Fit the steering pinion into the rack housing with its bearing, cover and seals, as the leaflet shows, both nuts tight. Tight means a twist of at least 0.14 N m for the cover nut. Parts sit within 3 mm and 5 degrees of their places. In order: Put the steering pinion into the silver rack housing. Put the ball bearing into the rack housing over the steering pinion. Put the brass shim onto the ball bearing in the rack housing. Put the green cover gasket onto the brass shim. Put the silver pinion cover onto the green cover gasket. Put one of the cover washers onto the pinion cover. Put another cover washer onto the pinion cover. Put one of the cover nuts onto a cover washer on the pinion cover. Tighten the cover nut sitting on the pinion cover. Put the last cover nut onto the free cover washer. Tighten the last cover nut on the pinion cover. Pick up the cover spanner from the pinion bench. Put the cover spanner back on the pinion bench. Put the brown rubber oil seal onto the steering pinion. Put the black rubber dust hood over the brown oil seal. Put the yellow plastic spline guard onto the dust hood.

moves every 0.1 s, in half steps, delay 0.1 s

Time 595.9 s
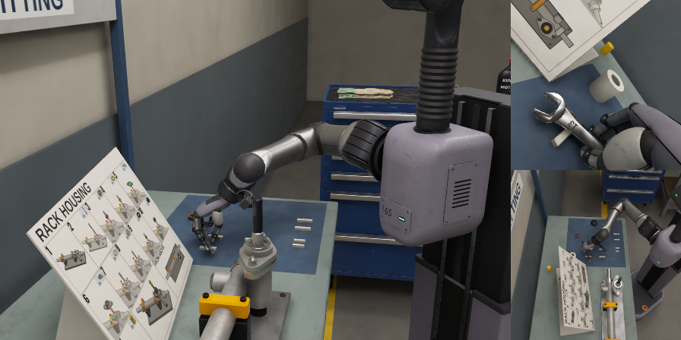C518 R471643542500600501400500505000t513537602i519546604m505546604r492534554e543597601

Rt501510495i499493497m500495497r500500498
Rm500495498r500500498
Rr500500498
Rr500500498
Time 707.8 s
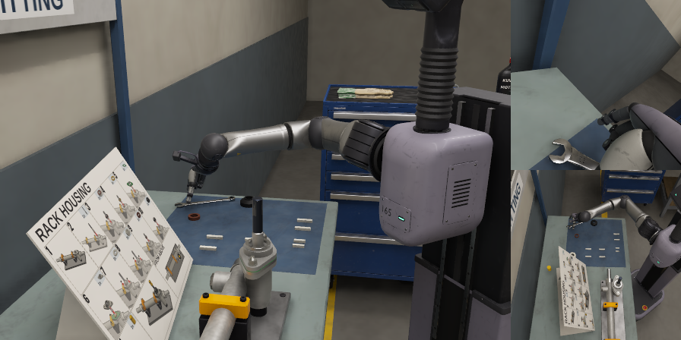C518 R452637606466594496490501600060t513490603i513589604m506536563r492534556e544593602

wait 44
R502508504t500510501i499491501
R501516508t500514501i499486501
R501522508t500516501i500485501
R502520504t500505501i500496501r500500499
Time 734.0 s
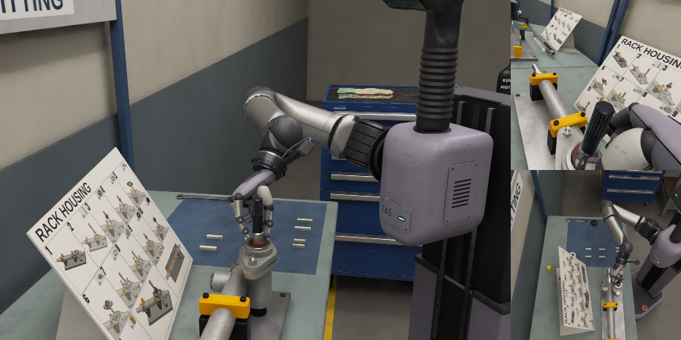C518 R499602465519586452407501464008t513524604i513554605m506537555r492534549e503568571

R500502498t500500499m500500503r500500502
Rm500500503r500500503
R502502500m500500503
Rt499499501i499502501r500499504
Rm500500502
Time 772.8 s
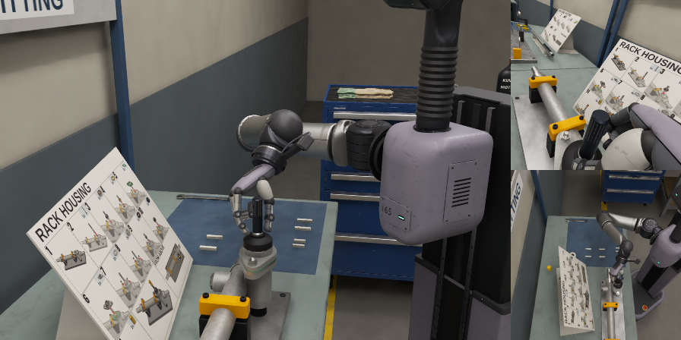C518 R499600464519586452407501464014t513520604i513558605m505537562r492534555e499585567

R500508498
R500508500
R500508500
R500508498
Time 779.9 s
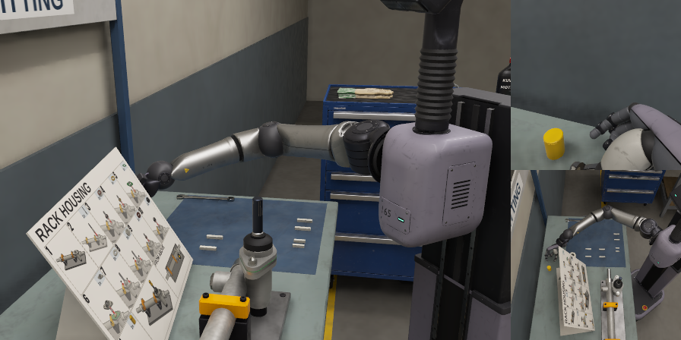C518 R409636534480571432404501529021t513516604i513563605m505537562r492534555e511592582

hold
R500500496t500498500i500501500
R497504488
R492510477t500499500
R487512467
R486512459
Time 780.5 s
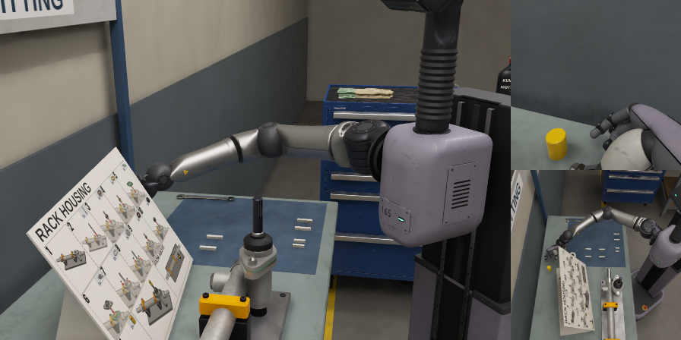C518 R408637533480571432404500529023t513515604i513564605m505537562r492534555e510593581

R488508459
R491504463
R495500469
R496498476
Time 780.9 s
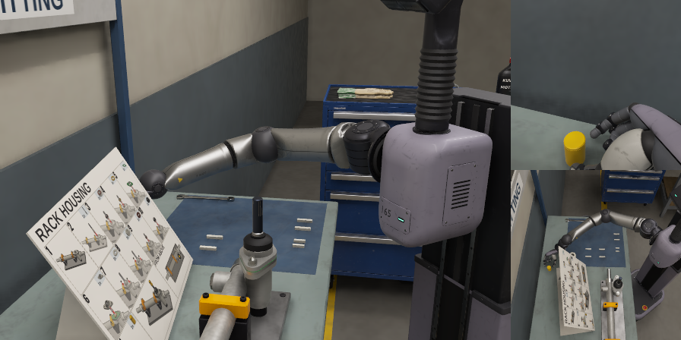C518 R405639526480571432404501529023t513515604i513564605m505537562r492534555e506594576

R497498484
R499498490
hold
R502498496
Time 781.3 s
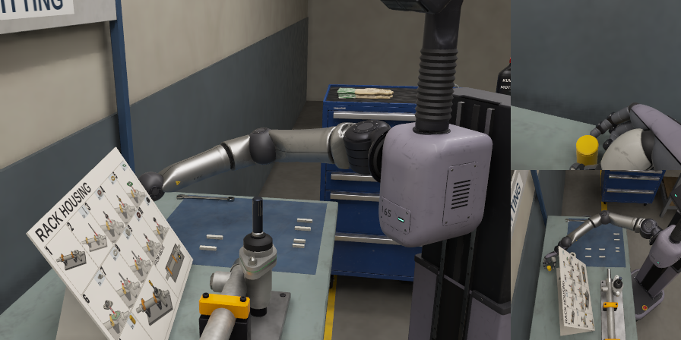C518 R404639522480571432404501529023t513515604i513564605m505537562r492534555e505595574

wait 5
R502496498
hold
hold
hold
R502496500
R502496502t500504500i500496500
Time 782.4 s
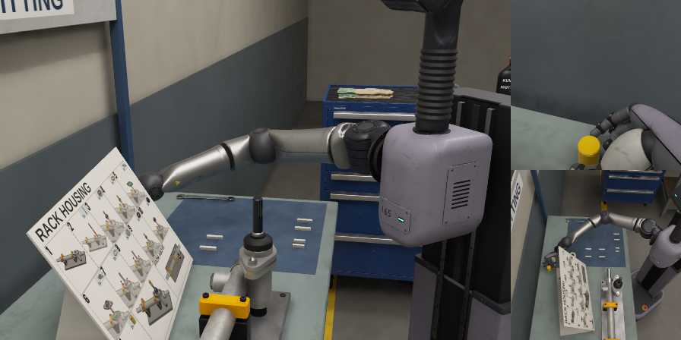C518 R404639522480571432404500529023t513515604i513564605m505537562r492534555e505594574

Rt500505500i500495500
Ri500495500
Rt500504500i500494500
Rt500503500i500494500
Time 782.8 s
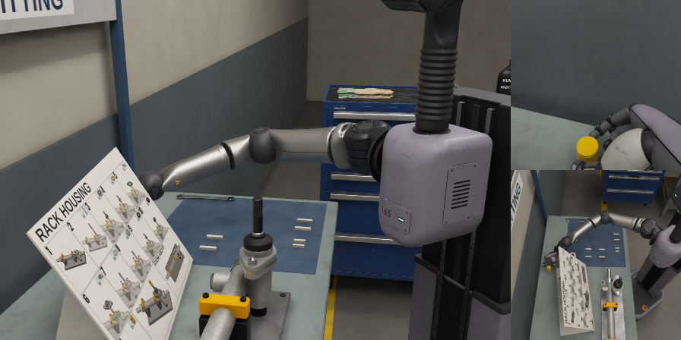C518 R404639522480571432404501529016t513519604i513560606m505537562r492534555e505594574

Rt500503500i500494500
Rt500504500i500494500
Rt500503500i500496499
Rt500506499i501494498m500500497r500500498
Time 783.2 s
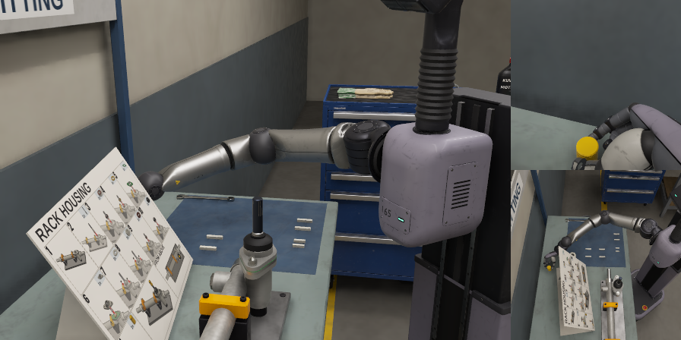C518 R404639522480571432404500529012t513521604i513555606m505537562r492534555e505594574

hold
Rt500509498i501492498r500500497
Rm500500497
Rr500500498
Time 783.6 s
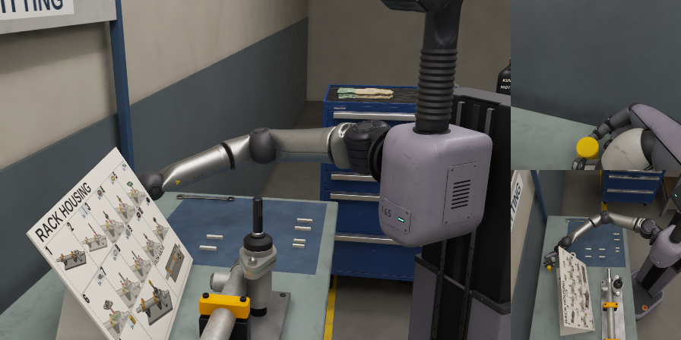C518 R404639522480571432404500529011t513521605i513554605m505537559r492534553e505594574

hold
Rm500500498r500500498
hold
hold
Rm500500499r500501499
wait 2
R500494500
R500490500
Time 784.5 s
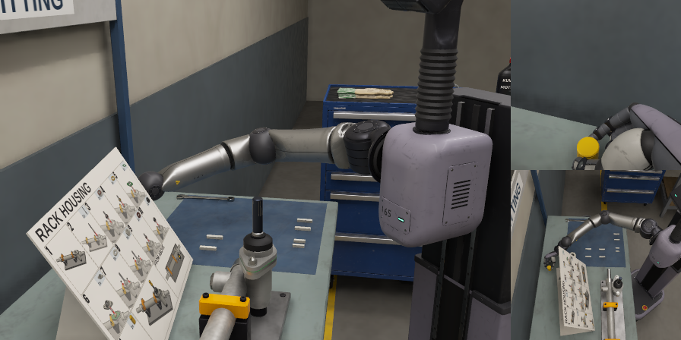C518 R404639522480571432404500529011t513522604i513554606m506537555r492535549e505594574

R500482502
R504476504
R505472509
R507472511
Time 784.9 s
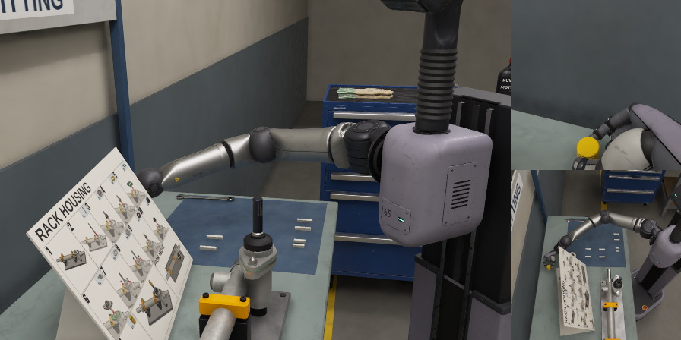C518 R404636523480571432404500529011t513522604i513554606m506537555r492535549e505594575

R505480507
R504488502498500500500
hold
hold
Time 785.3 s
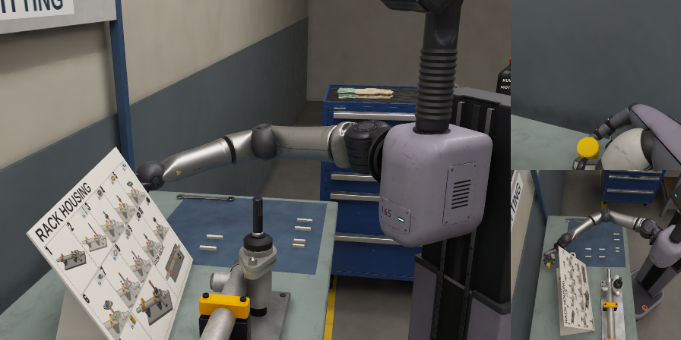C518 R405633524480570432404501529011t513522604i513554606m506537555r492535549e506592576

hold
R507494509
R514490521
R521482536
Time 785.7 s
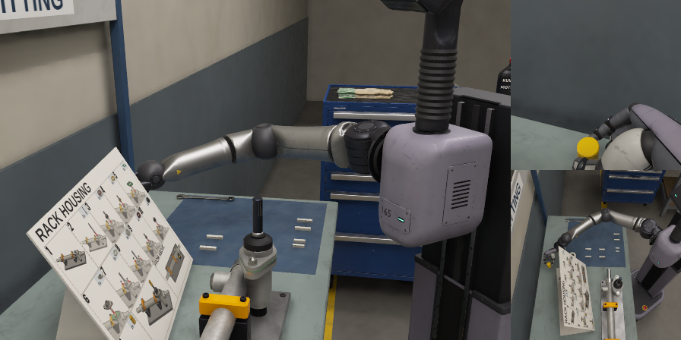C518 R405633526480570432404501529011t513522604i513554606m506537555r492535549e506592577

R528476547
R537472560
R548470567500498500500
R563464556500494500500
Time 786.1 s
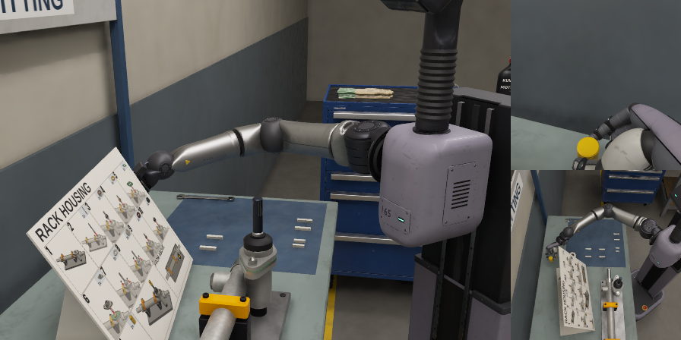C518 R410629535479570432404501529011t513522604i513554606m506537555r492535549e511590583

R577458539500490500500
R587452520500486500500
R589448510500482500500
R592446502500480500500
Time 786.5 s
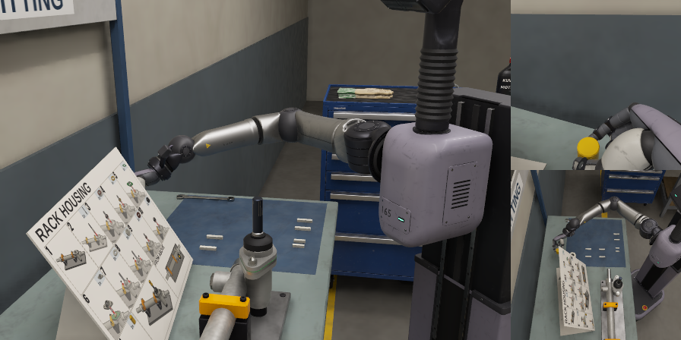C518 R424621542483570431403500524011t513522604i513554606m506537555r492535549e523586593

R592442500500480500500e569472532
R593440498500482498500
R591440496500480498500
R586442486500478498500
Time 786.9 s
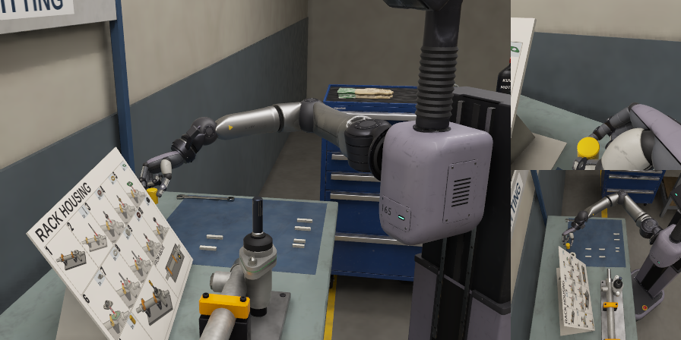C518 R441611543491570429401500513011t512522604i513554606m506537555r492535549e536581600

R581442473500476500500
R571442452500472500500
R562440435500468500500e504498500
R551440424500466498500
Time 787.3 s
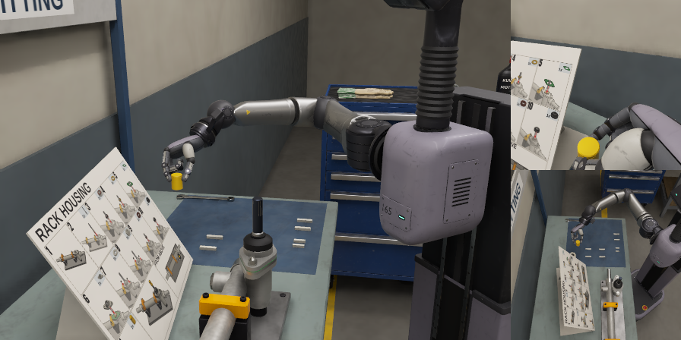C518 R455600537502570429400500497011t512522604i513554606m506537555r492535549e545580603

R547442422500466498500
R545444422500468500500
R547448422500468500500
R547444422500468500500
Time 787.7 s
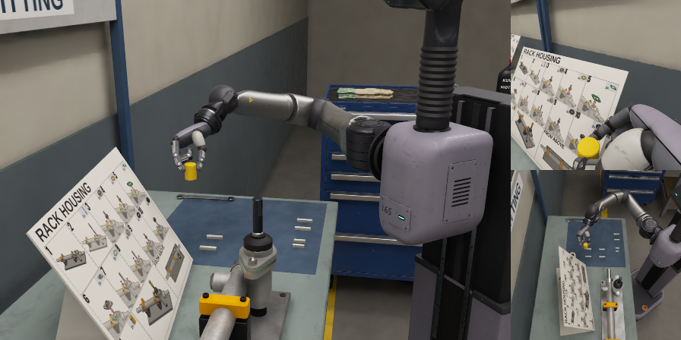C518 R465590524517570431403500477010t512522604i513554606m506537555r492535549e541580602

R547444422500468500500
R548448416500466500500
R548458410500464500500
R549472406498462500500
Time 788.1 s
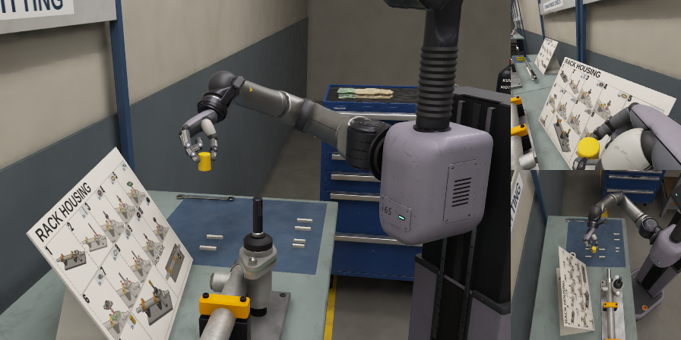C518 R474581509531571436410501457010t512522604i513553606m506537555r492535549e532581598

R547480404498460500500e430504457
R545486402500460498500
R543488401500460500500
R543492397500460500500e422504429
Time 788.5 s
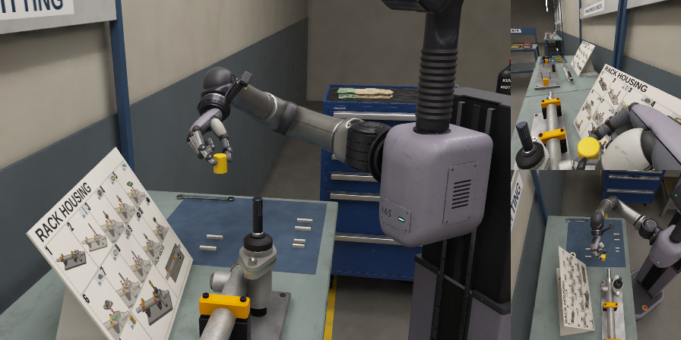C518 R483577492546570446423501436010t512522604i513553606m506537555r492535549e519581590

R543494397500460500500
R545496404500464500500
R546496414498470500500
R544498430498478500500
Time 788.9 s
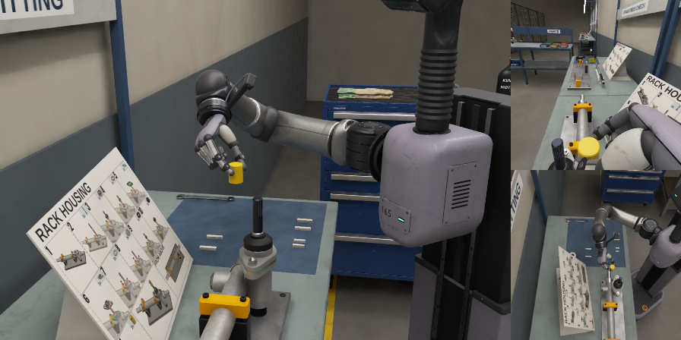C518 R491576475558571459441501419010t512522604i513553606m506537555r492535549e506581577

R541500441500484500500
R532502455500490500500
R523502468500492500500
R514502481
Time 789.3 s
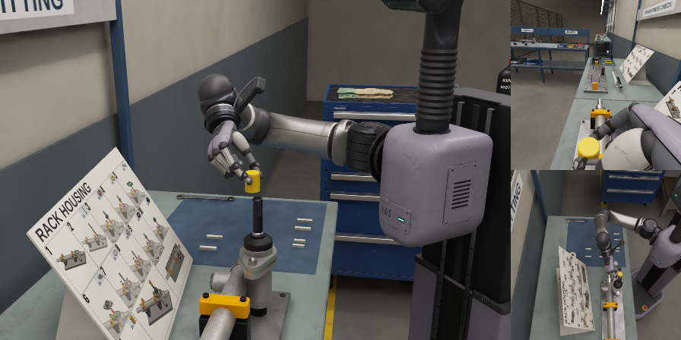C518 R498576465562570464449501414010t512522604i513553606m506537555r492535549e500580568

hold
hold
hold
R504502500
R506506503t502508498r500501499
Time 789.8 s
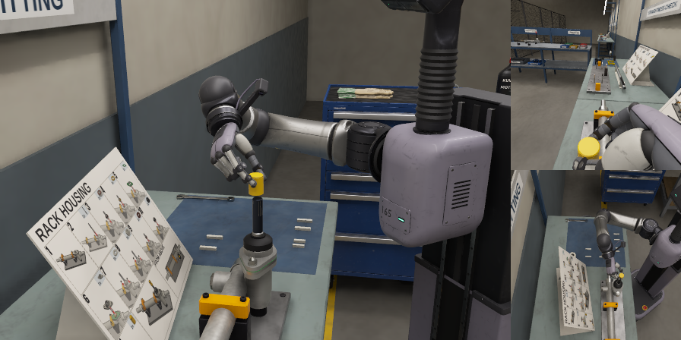C518 R499577464562570465450501413010t512522604i513553606m506537555r492535549e499580566

R506508503
R506508501
R504506498
hold
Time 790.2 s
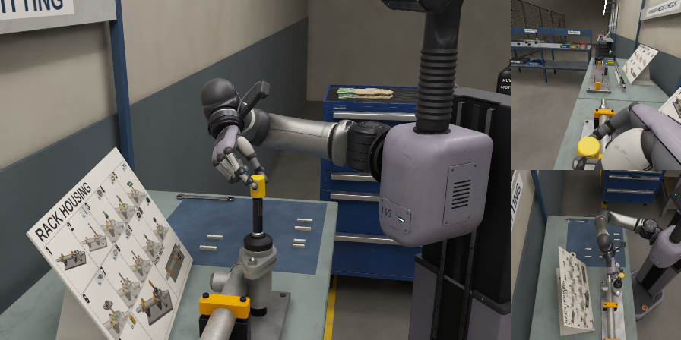C518 R500578464562570465450501413010t514522604i513554606m506537555r492536549e499581567

hold
hold
R502500500500500504500
R502500500497500506500
R502500500497500506500t499507498
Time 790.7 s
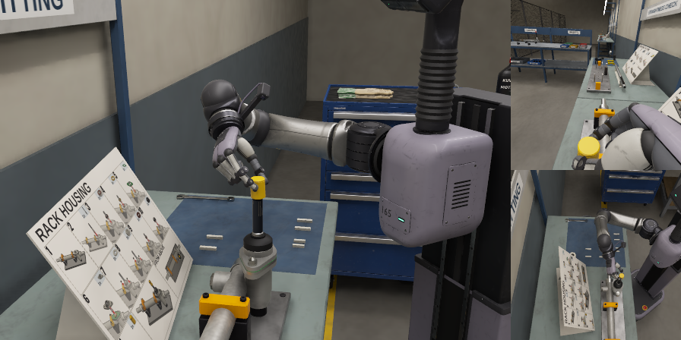C518 R500579464561571465450500413010t514522604i513554606m506537555r492536549e500581567

R500500500
R500502500
R500504500
R502506500
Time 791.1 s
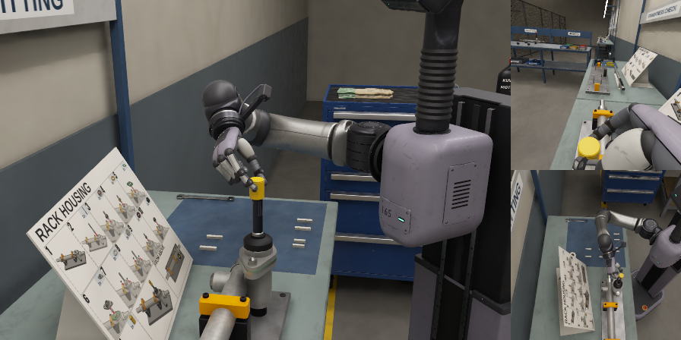C518 R500579464560572464450498413010t513522604i513554606m506537555r492536549e500581568

R502506498
R502506498
R502508498
R504506498
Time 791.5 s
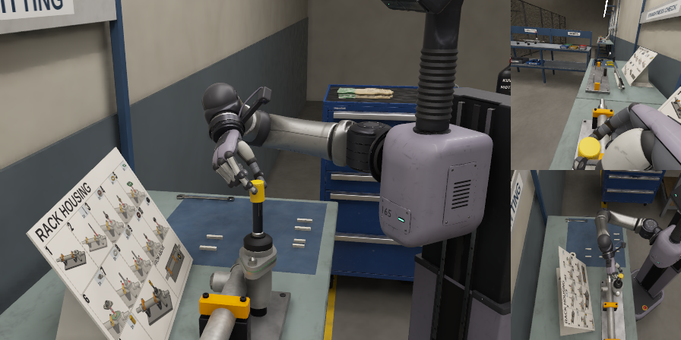C518 R500580464560572464450498413010t513522604i513554606m506537555r492536549e500582568

R504504498
hold
R502502498
hold
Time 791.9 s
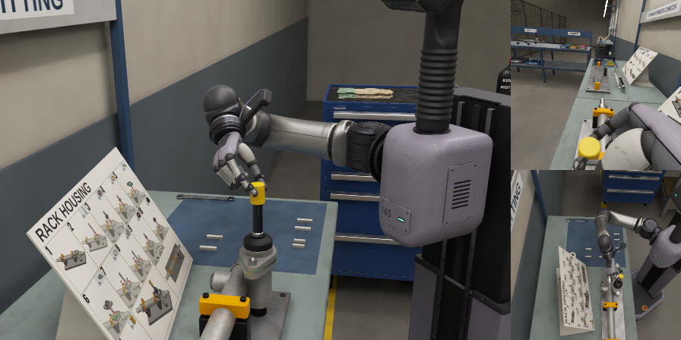C518 R500581464560572464450498413010t512522604i513554606m506537555r492536549e500582568

hold
hold
R502500498
R502502496
R504504496
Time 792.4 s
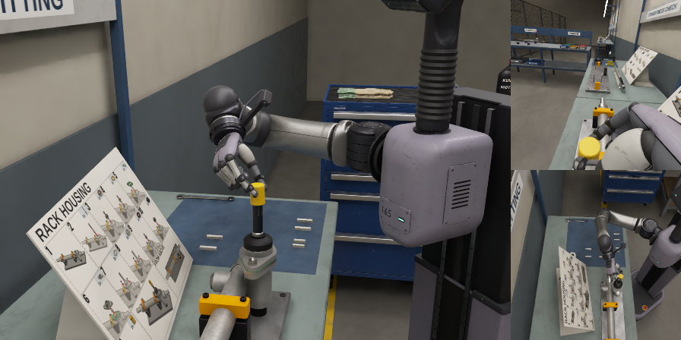C518 R500582464560572464450498413010t512522604i513554606m506537555r492536549e500582569

R504506496
R502508498
R502508498
R502508498
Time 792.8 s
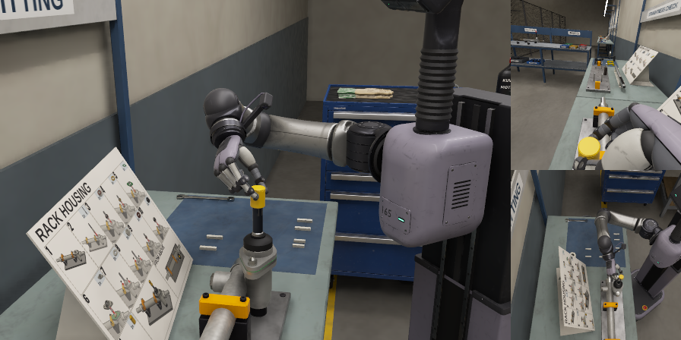C518 R500583464560572464450498413010t512522604i513554606m506537555r492536549e500582569

R502508498t501507499
R502508498
R502506500
hold
